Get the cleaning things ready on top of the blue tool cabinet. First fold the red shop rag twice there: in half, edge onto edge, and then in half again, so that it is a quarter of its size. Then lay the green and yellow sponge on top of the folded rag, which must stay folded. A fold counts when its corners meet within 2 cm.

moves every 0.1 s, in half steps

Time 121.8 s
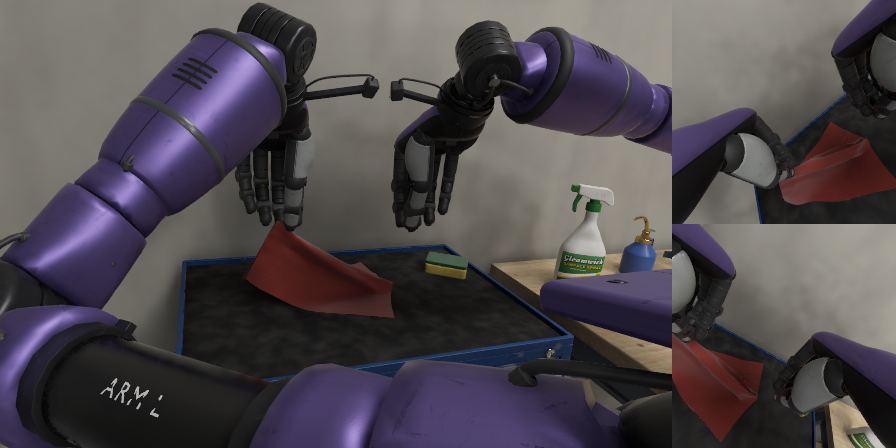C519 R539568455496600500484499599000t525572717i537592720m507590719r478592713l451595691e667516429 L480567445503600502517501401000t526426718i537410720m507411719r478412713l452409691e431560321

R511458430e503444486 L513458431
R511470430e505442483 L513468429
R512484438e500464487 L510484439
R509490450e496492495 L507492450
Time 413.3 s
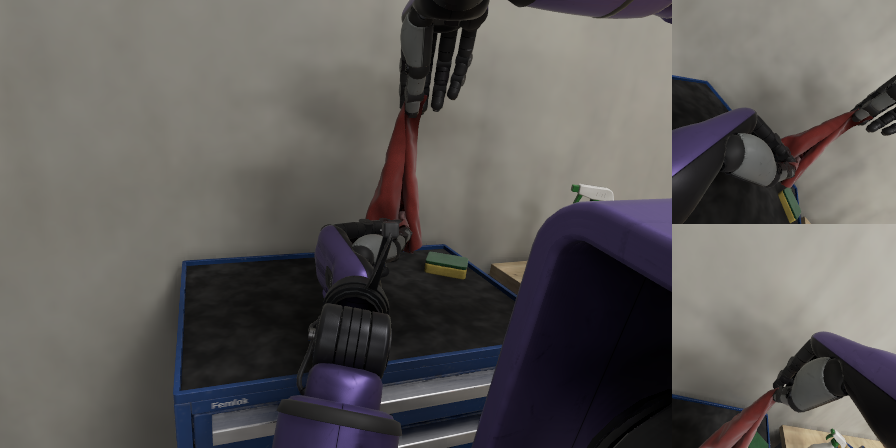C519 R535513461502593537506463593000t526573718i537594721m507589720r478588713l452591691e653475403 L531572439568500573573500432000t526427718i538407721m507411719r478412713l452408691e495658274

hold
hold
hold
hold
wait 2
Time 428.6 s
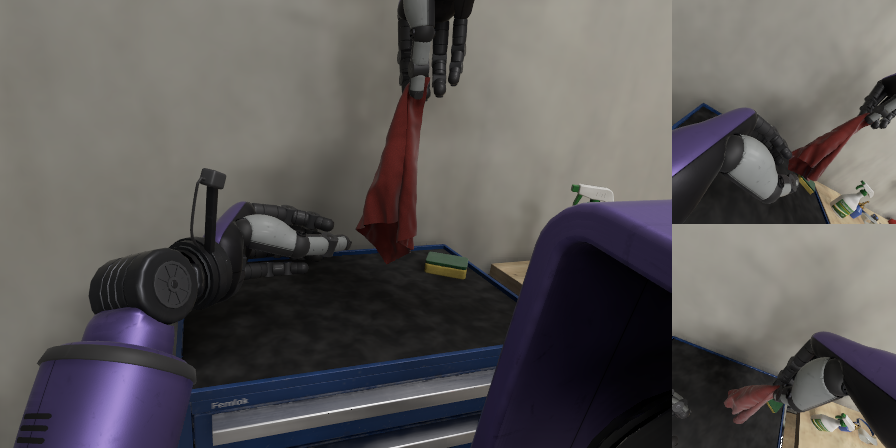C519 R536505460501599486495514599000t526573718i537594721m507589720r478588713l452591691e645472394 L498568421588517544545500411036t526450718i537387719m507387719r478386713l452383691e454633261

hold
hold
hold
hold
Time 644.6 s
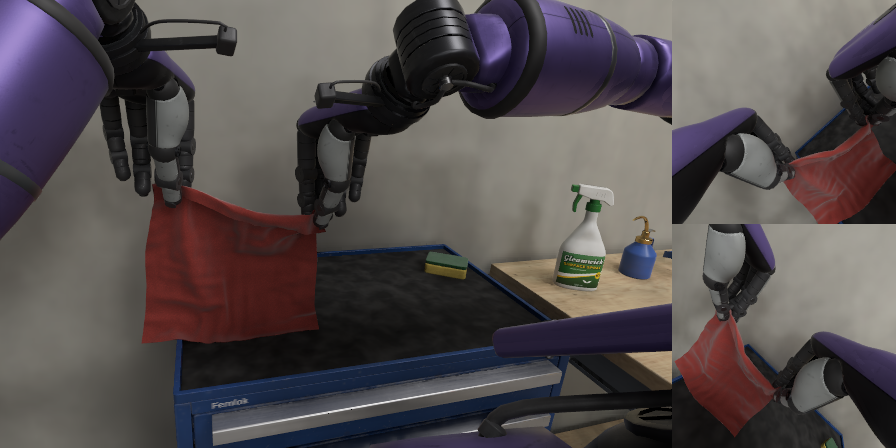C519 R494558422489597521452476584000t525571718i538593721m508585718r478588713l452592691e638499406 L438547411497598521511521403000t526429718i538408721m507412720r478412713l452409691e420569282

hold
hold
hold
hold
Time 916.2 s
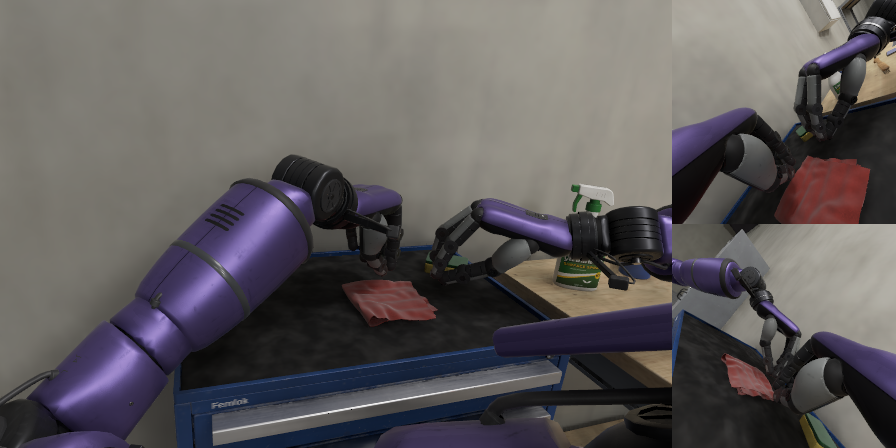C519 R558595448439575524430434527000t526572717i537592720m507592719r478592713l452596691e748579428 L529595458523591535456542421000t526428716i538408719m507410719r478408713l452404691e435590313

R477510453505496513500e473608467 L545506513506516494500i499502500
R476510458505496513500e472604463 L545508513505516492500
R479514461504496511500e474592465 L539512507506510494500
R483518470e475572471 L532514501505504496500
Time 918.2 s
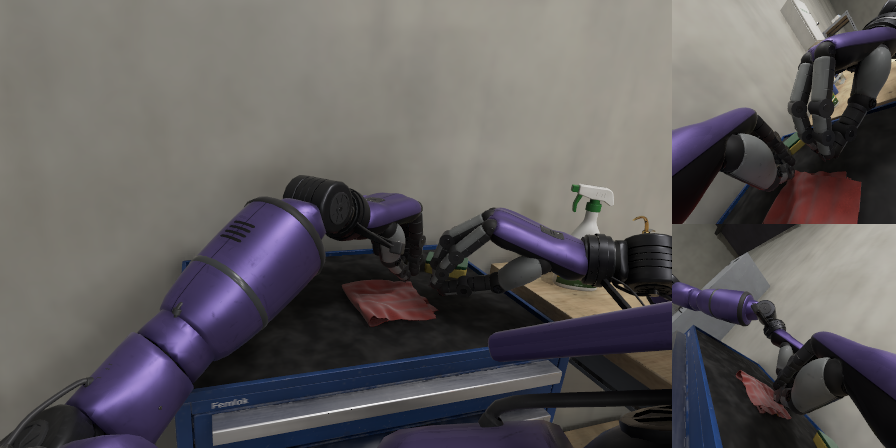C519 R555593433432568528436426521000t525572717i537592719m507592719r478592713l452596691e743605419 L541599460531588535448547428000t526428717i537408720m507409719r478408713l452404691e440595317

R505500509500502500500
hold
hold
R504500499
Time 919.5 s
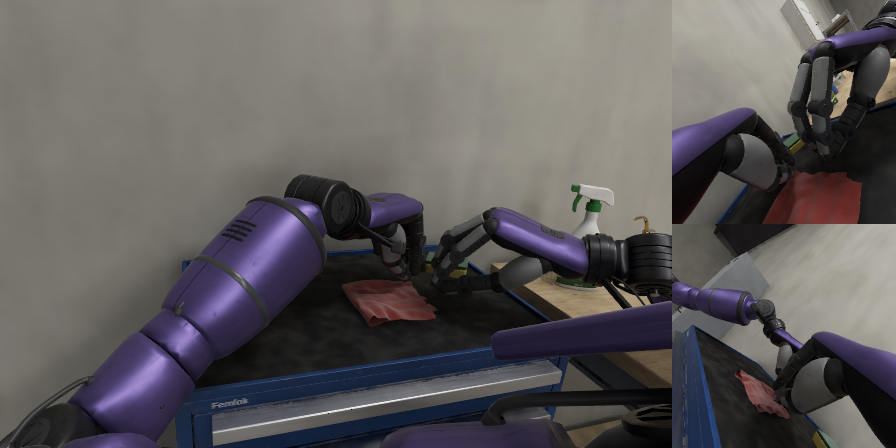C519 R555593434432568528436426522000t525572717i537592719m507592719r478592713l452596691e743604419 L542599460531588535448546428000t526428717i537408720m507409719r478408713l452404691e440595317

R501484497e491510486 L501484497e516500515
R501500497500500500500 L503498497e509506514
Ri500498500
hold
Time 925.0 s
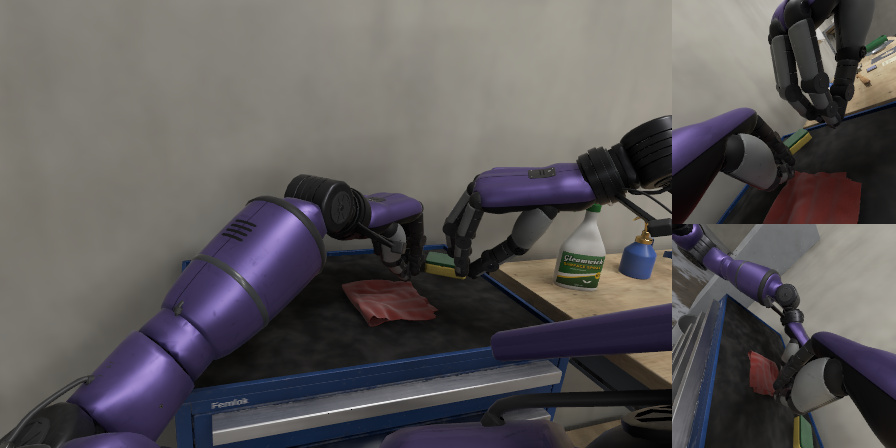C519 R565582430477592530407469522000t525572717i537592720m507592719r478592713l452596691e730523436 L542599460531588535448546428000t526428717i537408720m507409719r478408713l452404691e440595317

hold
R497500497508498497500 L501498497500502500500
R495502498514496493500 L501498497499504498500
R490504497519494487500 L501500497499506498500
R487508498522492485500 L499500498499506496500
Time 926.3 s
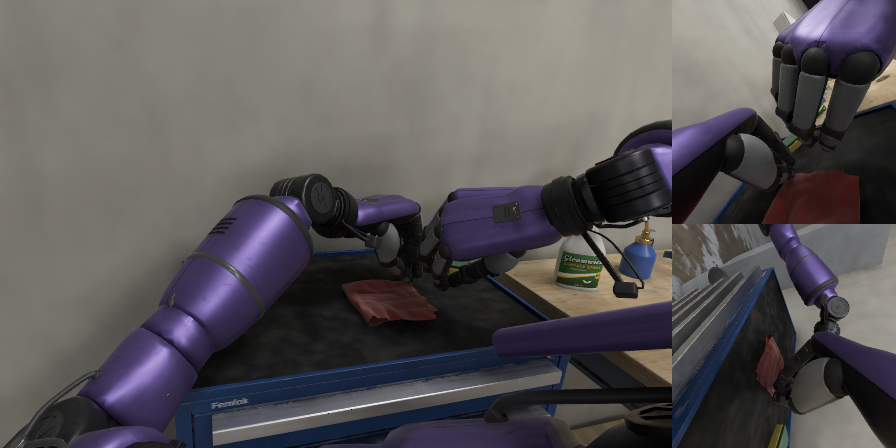C519 R557592435494575565400492500000t525572717i537592720m507592719r478592713l452596691e704511435 L543600460540588527441547434000t526428717i537408720m507409719r478408713l452404691e442596320

R482532502 L501500497499506498500
R486528503502498499500 L501498497499504498500
R492520503
R496518499 L502498499498502501500
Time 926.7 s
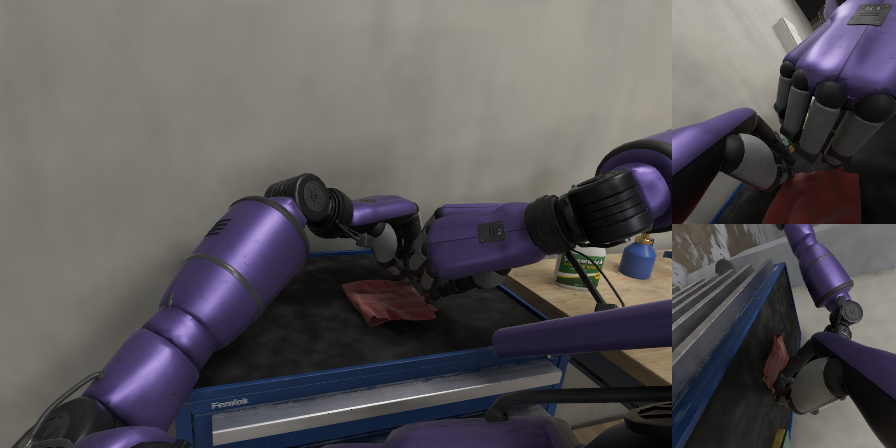C519 R554598437495573568400495498000t525572717i537592720m507592719r478592713l452596691e698514435 L543600460542587525440547436000t526428717i537408720m507409719r478408713l452404691e443596321

R497516499 L502498495
R500516500 L502498495500500500500
R499514498 L502502495
R499512496t501506498i500493498m500499499r500496500l500496500 L501504497
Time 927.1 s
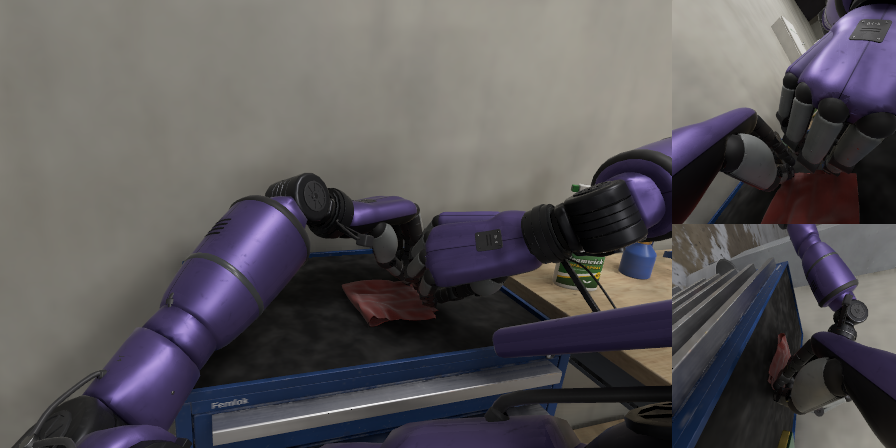C519 R553602437494573568400495498000t525572717i537592720m507592719r478592713l452596691e698516436 L543600460542588524439547436000t526428717i537408720m507409719r478408713l452404691e443596321

R501508497t502515495i499488497m500496498 L501506497
R501504497t503524492i499484495m500494498 L501506497
R501506497t503523492m500495498 L499504498t501495499i499505499m500501500r500504500l500504500
L499502498t502486496i499509497m501504499
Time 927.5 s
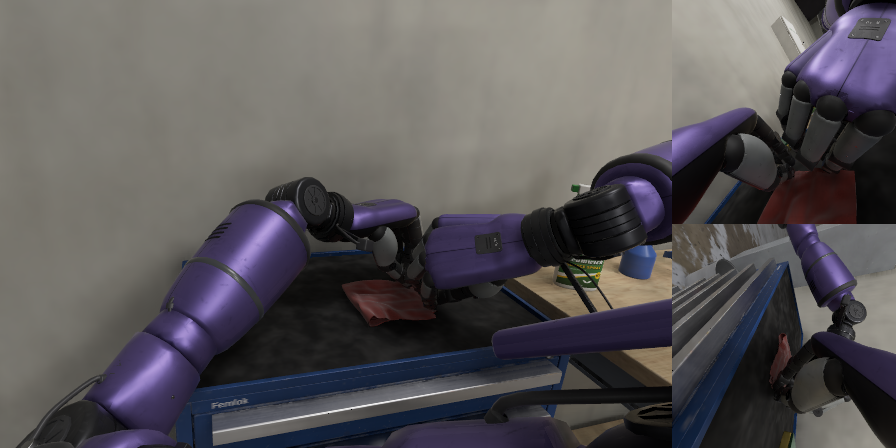C519 R553603437494573568400494497000t525574717i537590720m507589718r478588713l452592691e698517436 L543602460542588524439547436000t526428717i537408720m507409719r478409713l452405691e443597321

Rt504523491i498485494 Lt503477492i498514495m501506497
hold
Li499514494m500505497
Rt504522492 Lt504479492m500505498
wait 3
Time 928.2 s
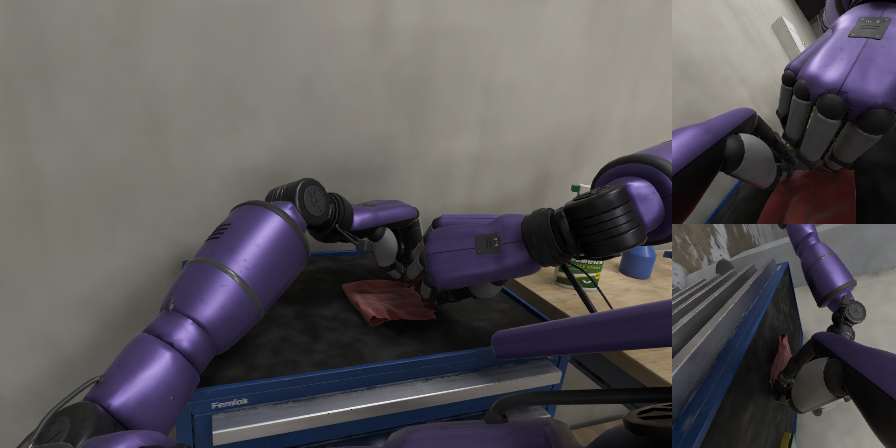C519 R553603437494573568400494497000t525574717i537590720m507589718r478588713l452592691e698518436 L543602459542588524439547436000t525425716i538408720m507411718r478412713l452408691e443597320

hold
hold
hold
hold
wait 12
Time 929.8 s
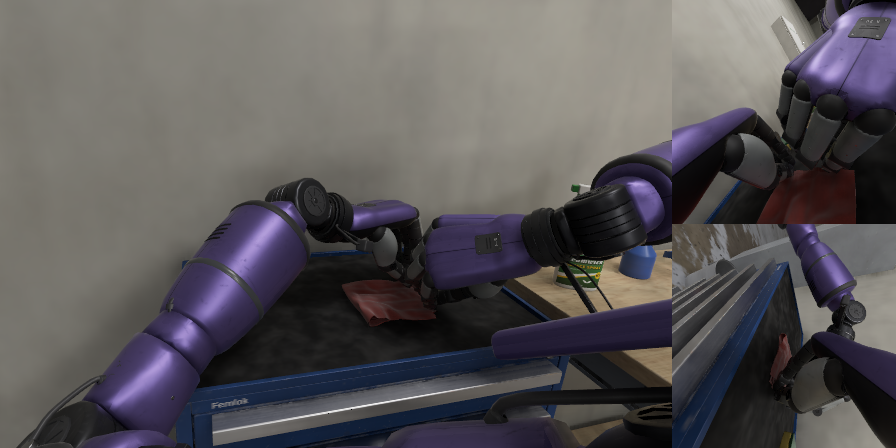C519 R553603437494573568400494497000t525574717i537590720m507589718r478588713l452592691e698518436 L543602459542588524439547436000t525425716i538408720m507411718r478412713l452408691e443597321

hold
hold
hold
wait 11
L500500500
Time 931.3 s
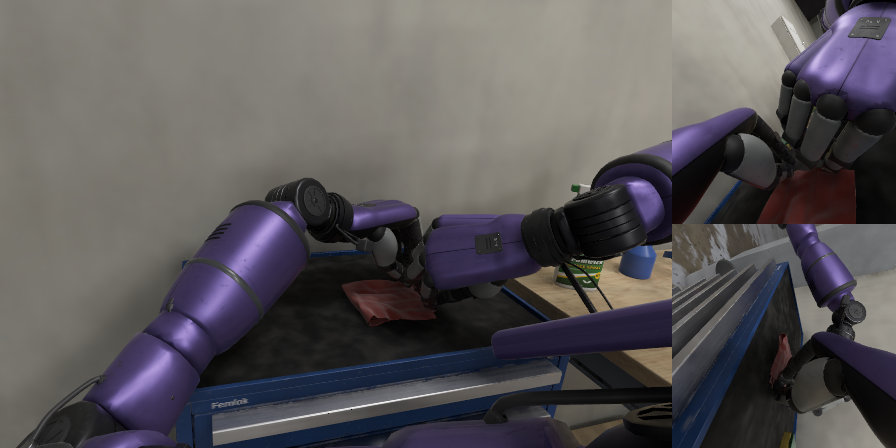C519 R553603437494573568400494497000t525574717i537590720m507589718r478588713l452592691e698518436 L543602459542588524439547436000t525425716i538408720m507411718r478412713l452408691e443597321

L499500503
L499500504
L498498505
L498498505
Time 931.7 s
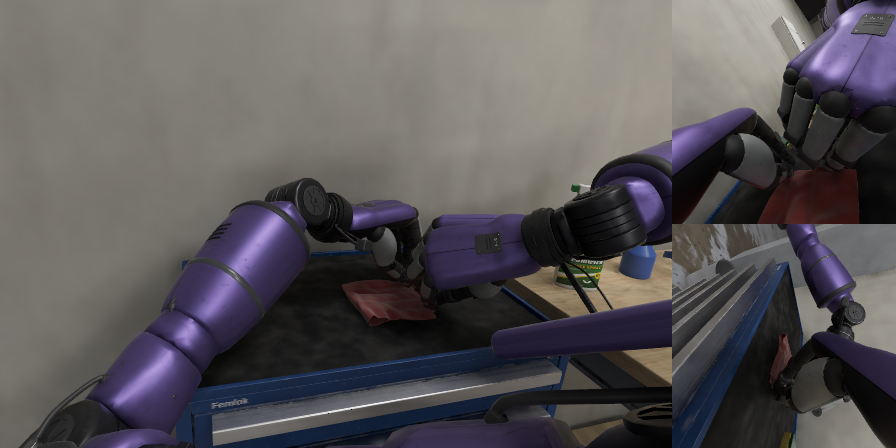C519 R553603437494573568400494497000t525574717i537590720m507589718r478588713l452592691e698518436 L543603461542588524439547436000t525425716i538408720m507411718r478412713l452408691e443597321

L496498508
L498498507
L499498504
hold
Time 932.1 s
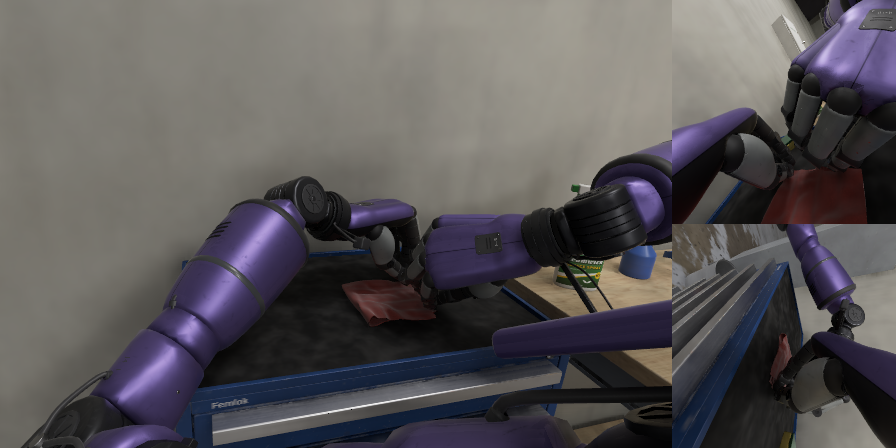C519 R553603437494573568400494497000t525574717i537590720m507589718r478588713l452592691e698518436 L543603462542588524439547436000t525425716i538408720m507411718r478412713l452408691e444597323

L500498500
hold
hold
hold
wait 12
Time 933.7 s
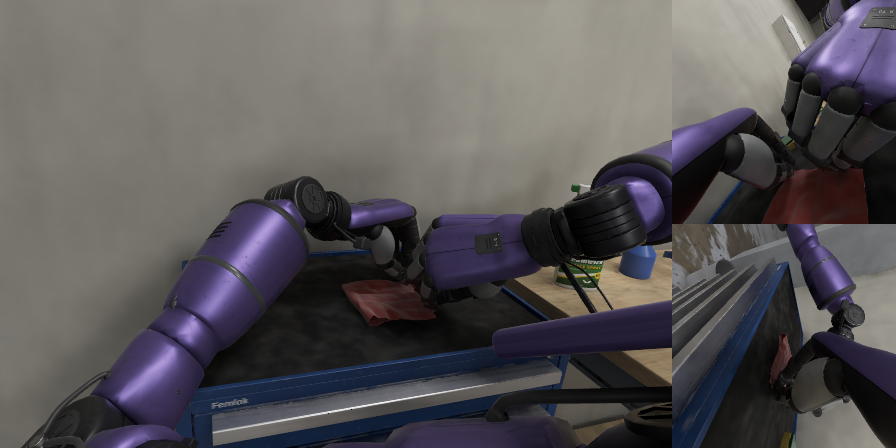C519 R553603437494573568400494497000t525574717i537590720m507589718r478588713l452592691e698518436 L542603463542588524439547436000t525425716i538408720m507411718r478412713l452408691e444597323

hold
hold
hold
hold
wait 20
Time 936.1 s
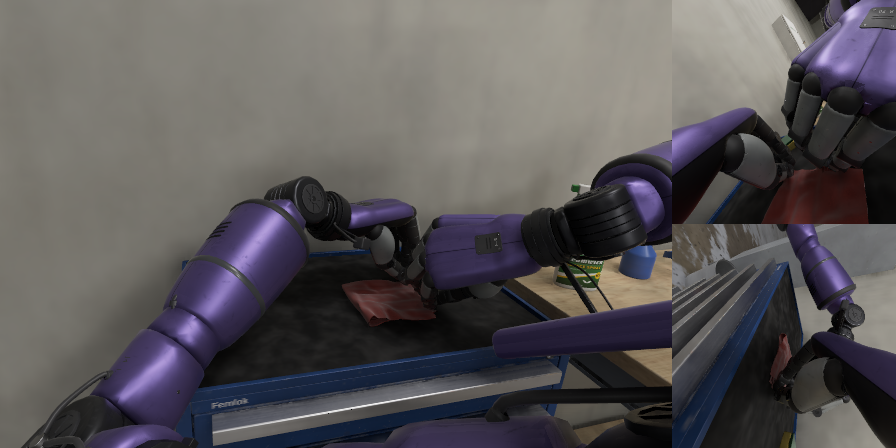C519 R553603437494573568400494497000t525574717i537590720m507589718r478588713l452592691e698518436 L542603463542588524439547436000t525425716i538408720m507411718r478412713l452408691e444597323

hold
hold
hold
hold
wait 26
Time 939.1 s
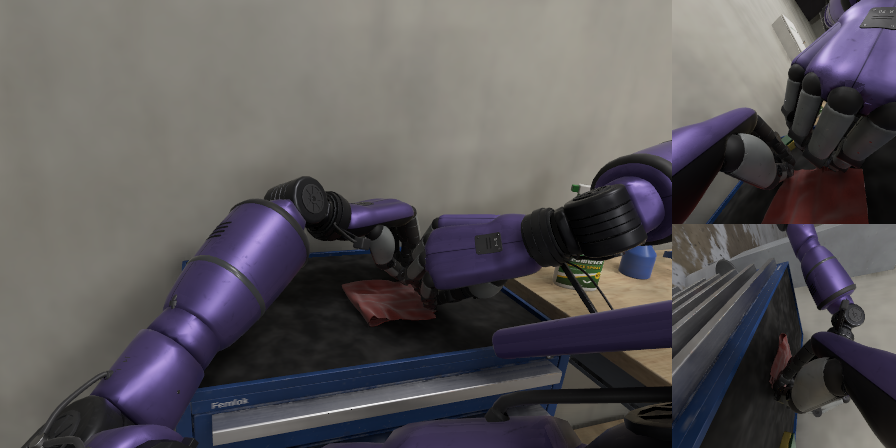C519 R553603437494573568400494497000t525574717i537590720m507589718r478588713l452592691e698518436 L542603463542588524439547436000t525425716i538408720m507411718r478412713l452408691e444597323

hold
hold
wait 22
L501492496
L502486493
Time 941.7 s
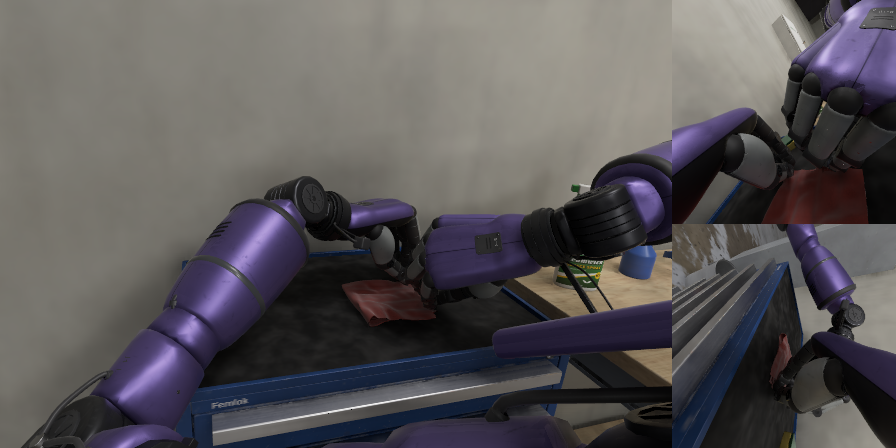C519 R553603437494573568400494497000t525574717i537590720m507589718r478588713l452592691e698518436 L542603462542588524439547436000t525425716i538408720m507411718r478412713l452408691e444597323

L503486486
L506494481
L505506483
L503512490
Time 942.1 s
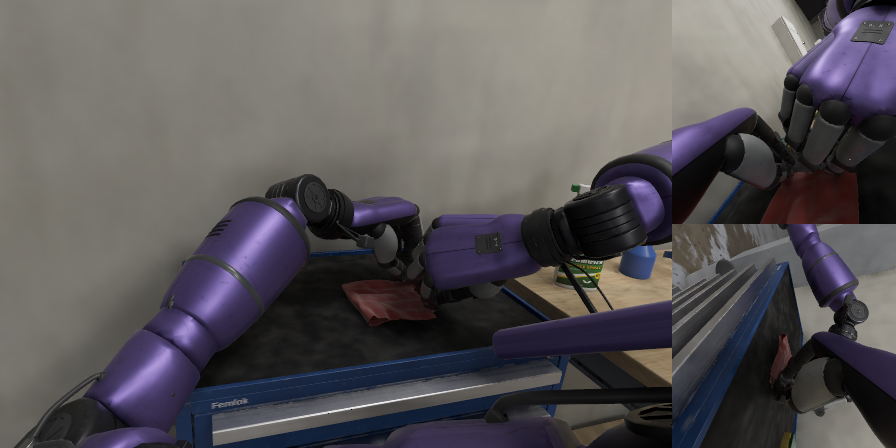C519 R553603437494573568400494497000t525574717i537590720m507589718r478588713l452592691e698518436 L543601459542588525439547436000t525425716i538408720m507411718r478412713l452408691e443597321

L502512495t503482493i498513495m500503498r500496500l500496500
L501508497t503480493i498514495m500505498r499500500l500500501
Lr500501500l500501500
L500504500r500502500
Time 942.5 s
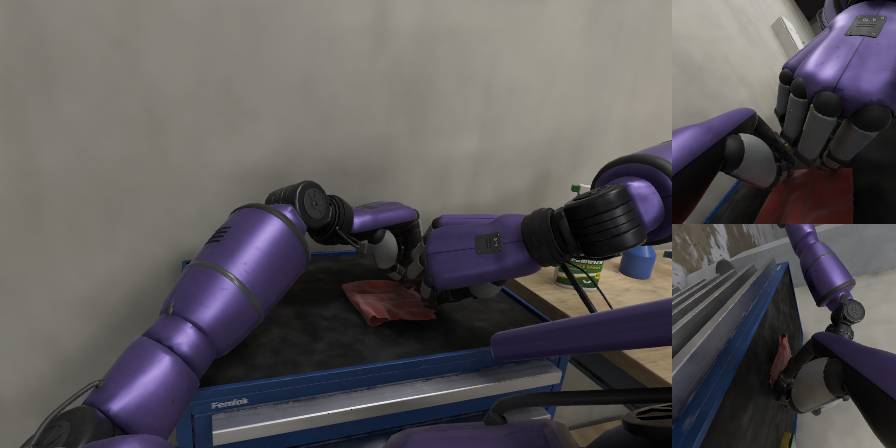C519 R553603437494573568400494497000t525574717i537590720m507589718r478588713l452592691e698518436 L543603459542587524439547436000t525424716i537408720m507411719r478411713l452407691e443598320

Lt504480492i498516494
L501502502
L499502504
L499502504i499516494
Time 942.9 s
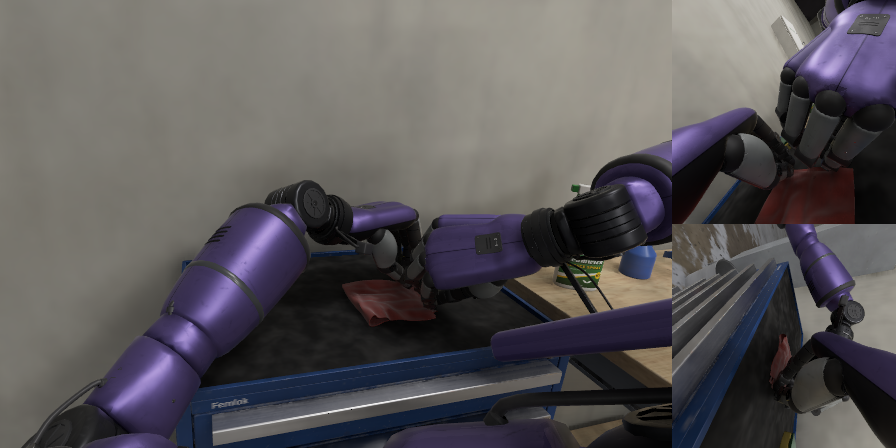C519 R553603437494573568400494497000t525574717i537590720m507589718r478588713l452592691e698518436 L543603460542587524439547436000t525424716i537408720m507412719r478412713l452409691e443598320

L498502505
L496502508
L496502508
L496502508
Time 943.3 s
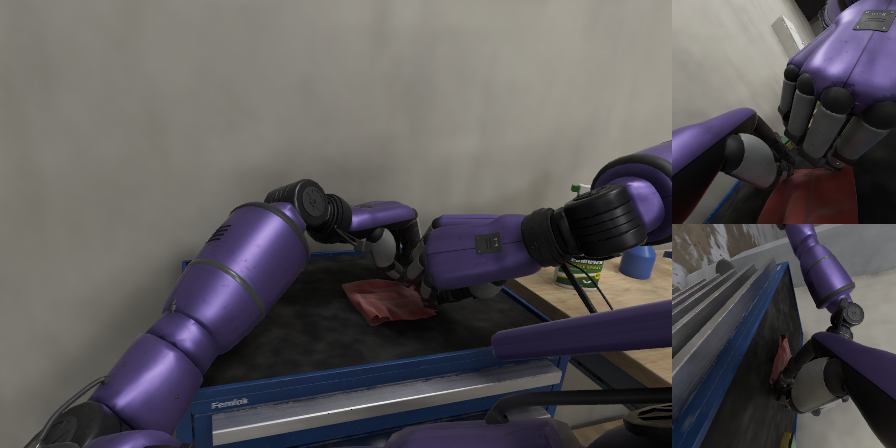C519 R553603437494573568400494497000t525574717i537590720m507589718r478588713l452592691e698518436 L543603461542587524439547436000t526424716i537408720m507412719r478412713l452409691e444598322

hold
hold
hold
hold
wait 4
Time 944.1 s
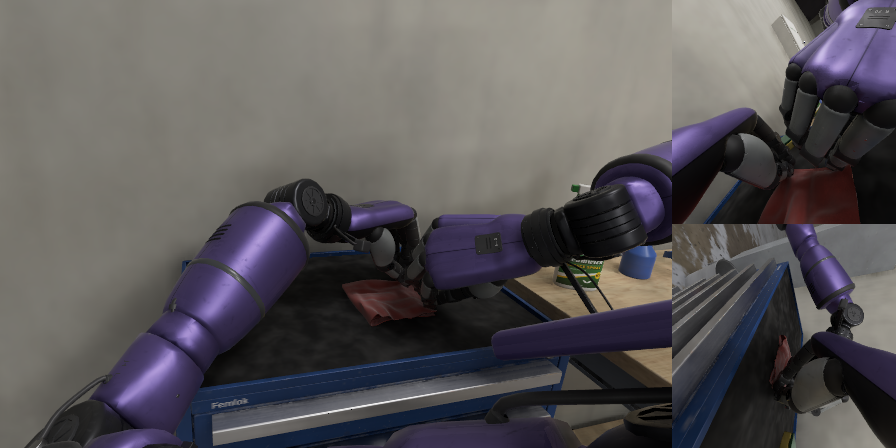C519 R553603437494573568400494497000t525574717i537590720m507589718r478588713l452592691e698518436 L543603462542587524439547436000t526424716i537408720m507412718r478412713l452409691e444598322

hold
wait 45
L501502502
L499502504
L498502505
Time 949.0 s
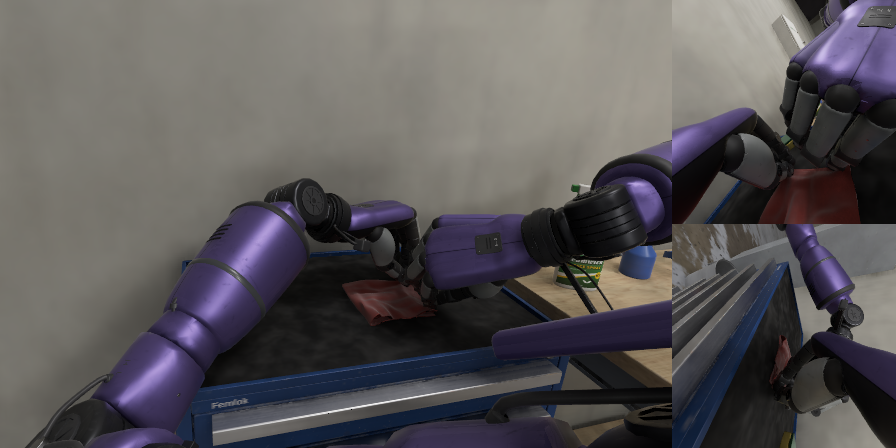C519 R553603437494573568400494497000t525574717i537590720m507589718r478588713l452592691e698518436 L543603462542588524439547436000t526424716i537408720m507412718r478412713l452409691e444598322

hold
L499502503
hold
L500498500
L501492497
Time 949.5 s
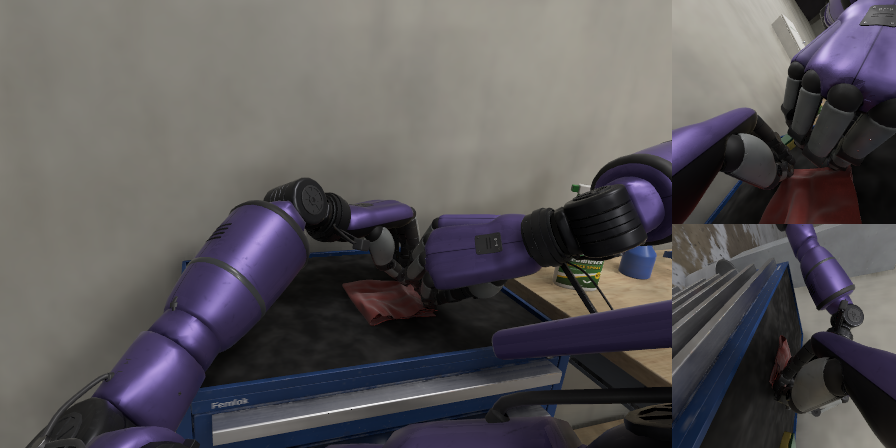C519 R553603437494573568400494497000t525574717i537590720m507589718r478588713l452592691e698518436 L542603463542588524439547436000t526424716i537408720m507412718r478412713l452409691e445598323

R501502497 L501484497
R502496499 L499476498
R502488499 L497472499
R504480499 L494472496
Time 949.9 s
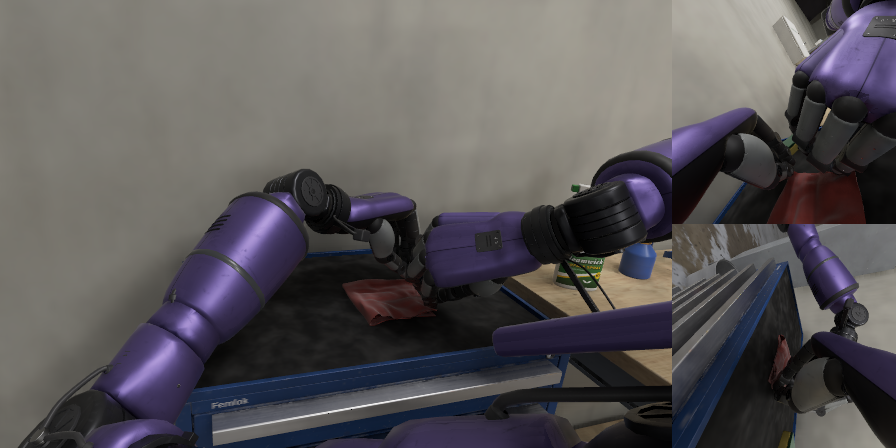C519 R553602437494573568400494497000t525575717i537591720m507589718r478588713l452592691e698517436 L542599463542588524439547436000t526424716i537408720m507412718r478412713l452409691e444596324

R511472502496502501500 L492476495501496502500
R522468507491504505500 L487480494501492502500
R529468515484508510500 L482480492501490504500t502491497i499508497m501500499r500496500l500496500e491484499
R531472521480510514500 L479480490502488506500t501496499i499505498m500499500
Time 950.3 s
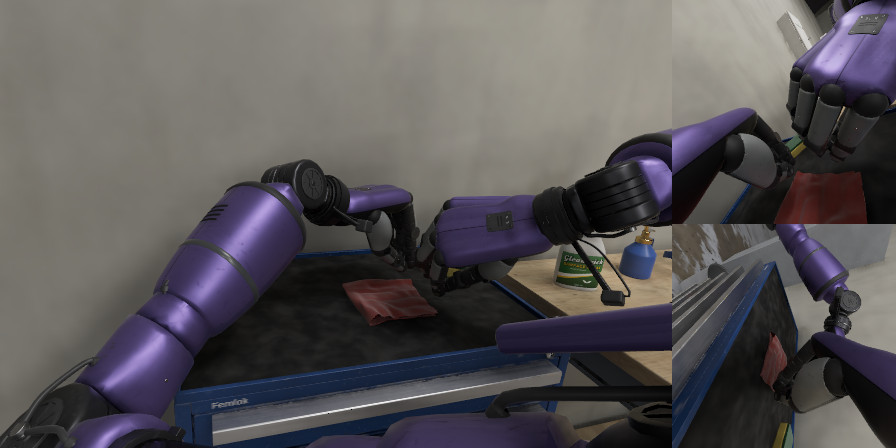C519 R558596439493578562401489502000t525575717i537591720m507589718r478588713l452592691e706515436 L538595462538588527442546432000t526425716i537408720m507411718r478410713l452407691e441593322

R526480525476510517500t503509497i500494497m501500500r500504500l500504500 L474478488502486506500t501500499i500503498m500498500
R522490526476508517500t502505498i500497498m500501500 L472482487500486506500t500503500i500501499
R518496527476508517500t501501499i500498499m500501501l500503500 L472488487500486506500
R517496528477510519500t501499500i500499500m500501501 L474494486500484506500t500501500
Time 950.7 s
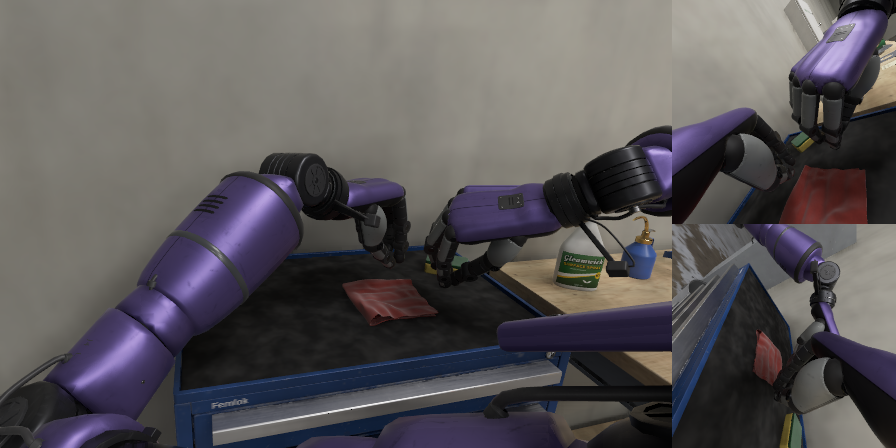C519 R562594444486587548403478511000t525574717i537592720m507590718r478592713l452596691e721521437 L532592460531590532449544426000t525428716i538408719m507410718r478408713l452405691e437589317

R515496529477510519500 L476498486498484507500
R514496531477510519500i500499499 L475498484498486507500t501499500
R510496535477508519500 L475498484498486505500i500502500
R507498536477508519500t501501499 L472500482498486505500
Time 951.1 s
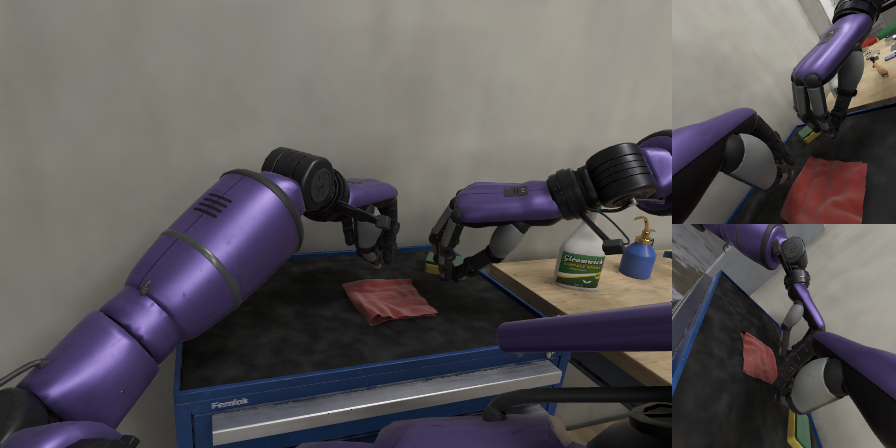C519 R563594450476591533408468522000t525573717i538593720m507591719r478592713l452596691e732529437 L525592457523591534457541420000t525428716i538408720m507410719r478408713l452405691e433587311

R504498535477510519500 L474502482498486507500t501499500
R502498535478510521500 L478504480496486508500i499502499
R501498532481508518500t501501500 L481504482496488506500
R501500527486506514500 L486504486498490505500
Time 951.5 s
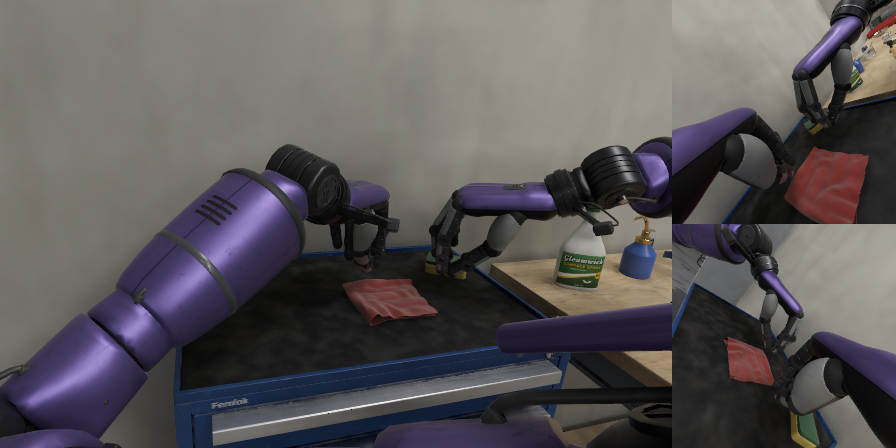C519 R563594457466592519414462533000t525573716i538592719m507591719r478592713l452596691e739537436 L520593454516592535464539415000t525428717i537408720m507410719r478408713l452405691e431585307

R498498518491506510500i500498500 L490504489497494503500
R499500509495504508500 L492504490497496503500
R499498504
R501498502501502502500i499498499
